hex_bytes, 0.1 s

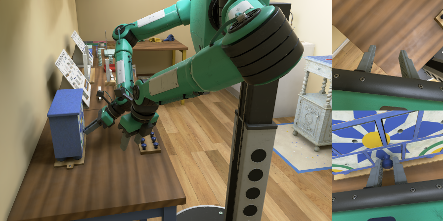R -328 553 1101, -80 59 -14, -17 0 99, 20. L -106 440 789, -31 90 29, 68 0 73, 46. Base. Camera 625, 0 39 92, 100 -1 0

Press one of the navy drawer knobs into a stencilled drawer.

800800800800800800ABA800800800800800800948800800800
